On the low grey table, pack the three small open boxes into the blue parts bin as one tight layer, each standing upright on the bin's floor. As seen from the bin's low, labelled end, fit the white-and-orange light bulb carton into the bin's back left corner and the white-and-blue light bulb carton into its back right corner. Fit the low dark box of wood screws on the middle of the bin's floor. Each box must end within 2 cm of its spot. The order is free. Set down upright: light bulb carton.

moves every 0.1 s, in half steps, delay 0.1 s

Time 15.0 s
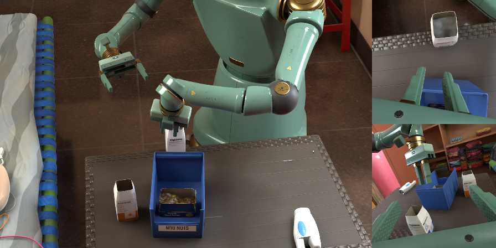C539 R452775639542507409409508459110e460768754 L485789597493594533598513484028e560736570

L496516541512468484500
L497524539509472484500
L498518528506482492500
hold
L502500501500500500500
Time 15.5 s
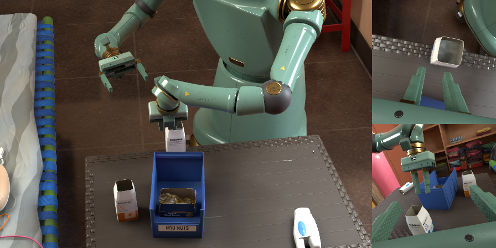C539 R452775639542507409409508459110e460768754 L483793607496592539599500510028e557738572

hold
L499500504500500500500
L497510522
L497524542
L497540549
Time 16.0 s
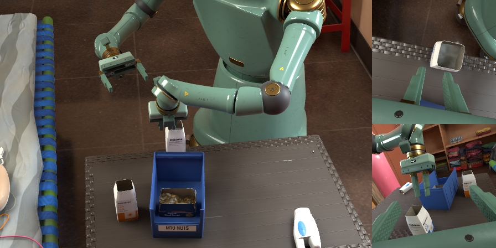C539 R452775639542507409409508459110e460768754 L483795610496592540599500511028e556739573

L495548545
L497546532
L499538522
L500522510
hold
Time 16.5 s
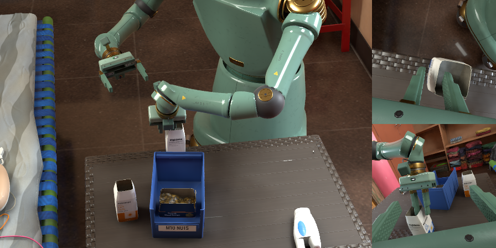C539 R452775639542507409409508459110e460768754 L482806619496592540599500511028e554746578

hold
L502498501500498500472
hold
hold
hold
